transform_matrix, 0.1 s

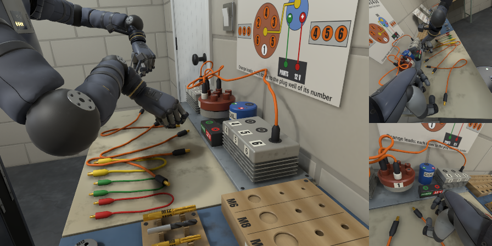R 465 -56 53, 25 30 -92, 79 -62 2, 13, tips 17 27 106, 17 66 107, 6 44 74, -10 40 66, -22 39 59. L 392 243 142, -17 -6 -98, -35 94 0, 15, tips 17 -26 107, 17 -68 108, 7 -43 74, -10 -40 66, -22 -39 60. Base. Camera 372 -721 321, 18 91 -37, 98 -21 -6
right matrix: 0.561 0.788 0.253 0.465 0.730 -0.615 0.296 -0.056 0.389 0.018 -0.921 0.053; gripper: 0.013; thumb: 0.017 0.027 0.106; index: 0.017 0.066 0.107; middle: 0.006 0.044 0.074; ring: -0.010 0.040 0.066; little: -0.022 0.039 0.059
left matrix: -0.922 -0.348 -0.167 0.392 -0.343 0.937 -0.058 0.243 0.177 0.004 -0.984 0.142; gripper: 0.015; thumb: 0.017 -0.026 0.107; index: 0.017 -0.068 0.108; middle: 0.007 -0.043 0.074; ring: -0.010 -0.040 0.066; little: -0.022 -0.039 0.060
base: 0.000 0.000 0.000

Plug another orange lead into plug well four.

right matrix: 0.673 0.662 0.329 0.479 0.603 -0.749 0.275 -0.044 0.428 0.013 -0.903 0.059; middle: 0.006 0.044 0.075; little: -0.022 0.040 0.059
left matrix: -0.922 -0.348 -0.167 0.393 -0.343 0.937 -0.059 0.243 0.177 0.003 -0.984 0.142; middle: 0.007 -0.043 0.073; little: -0.021 -0.039 0.060
